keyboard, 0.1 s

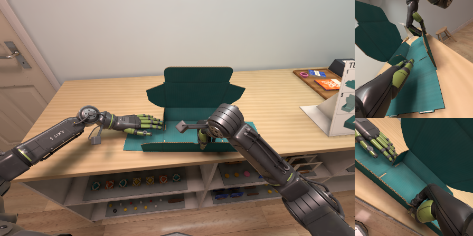R 91 477 328, 1 99 -13, -10 13 99, 0, tips 16 38 124, 21 51 126, 5 51 125, -12 48 120, -27 48 109. L -157 546 410, 27 96 7, -92 28 -27, 30, tips 55 -103 75, 28 -144 97, 4 -153 102, -18 -145 97, -40 -123 85. Base. Head 12 46. Camera 1382, 0 72 69, 100 0 0

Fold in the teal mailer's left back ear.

L> d6 r1 s4 q2 index -2 -1 0
